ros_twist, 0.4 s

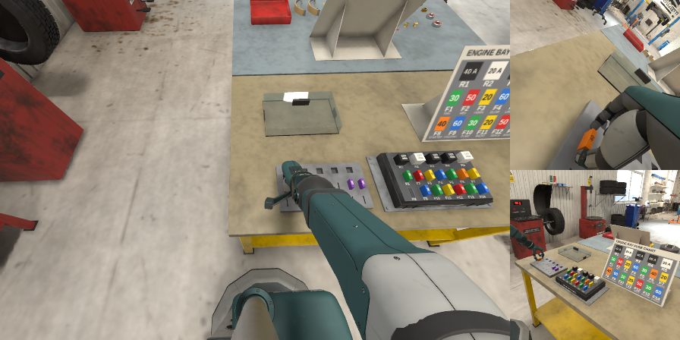R 48 485 40, 0 0 -100, 0 100 0, 19, tips 15 23 125, 15 72 126, 6 43 74. Base. Head 88 62. Camera -58 238 613, 2 47 -88, 100 -4 0

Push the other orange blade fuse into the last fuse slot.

twist: {linear: {x: 0.000, y: 0.001, z: -0.001}, angular: {x: 0.00, y: 0.00, z: 0.00}}
gripper: {position: 0.017}
thumb: {thumb_x: 0.000, thumb_y: 0.009, thumb_z: 0.000}
index: {index_x: 0.000, index_y: -0.011, index_z: 0.002}
middle: {middle_x: 0.000, middle_y: 0.000, middle_z: 0.000}
cmd_vel: {linear: {x: 0.000, y: 0.000}, angular: {z: 0.000}}
head: {pan: 0.00, tilt: 0.00}
